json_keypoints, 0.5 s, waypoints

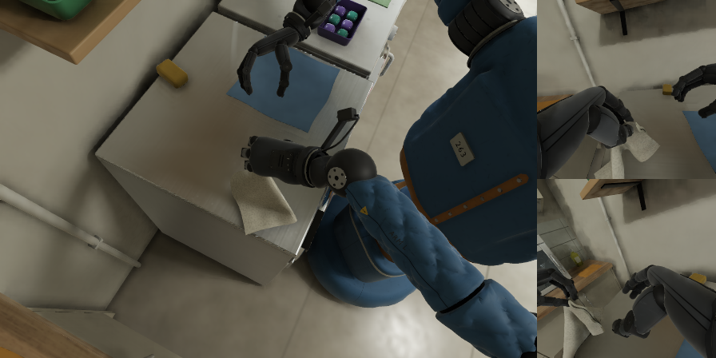R 501 -315 1044, 28 77 -57, 94 -34 0, 52, tips 17 13 124, 27 81 125, 6 81 125, -16 81 121. L 551 -165 1053, -12 -46 -88, -92 39 -9, 0, tips 17 -42 121, 24 -58 124, 6 -57 124, -13 -53 121. Camera 694 107 1618, -21 -34 -92, -94 32 9
{"right": {"points": [467.4, -406.9, 1112.3, 467.6, -302.3, 1043.4, 534.8, -326.7, 1043.7], "thumb": [16.7, 12.8, 123.8], "index": [26.6, 80.8, 124.8], "middle": [5.6, 81.0, 124.5], "ring": [-15.7, 81.2, 120.9]}, "left": {"points": [565.3, -109.8, 1158.1, 542.2, -161.4, 1051.8, 560.5, -169.2, 1053.5], "thumb": [16.8, -42.0, 121.0], "index": [24.5, -57.9, 124.2], "middle": [5.6, -56.9, 123.6], "ring": [-13.1, -52.5, 121.3]}}

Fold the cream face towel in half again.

{"right": {"points": [487.9, -376.9, 1084.3, 486.6, -265.3, 1030.3, 545.6, -285.3, 1023.9], "thumb": [16.8, 16.5, 123.8], "index": [26.4, 76.8, 124.8], "middle": [5.6, 77.0, 124.5], "ring": [-15.4, 74.2, 120.9]}, "left": {"points": [565.3, -109.7, 1158.2, 541.9, -161.2, 1051.9, 560.7, -169.2, 1053.6], "thumb": [20.7, -65.6, 109.3], "index": [22.6, -39.7, 116.1], "middle": [5.6, -48.3, 119.7], "ring": [-13.1, -52.4, 121.3]}}
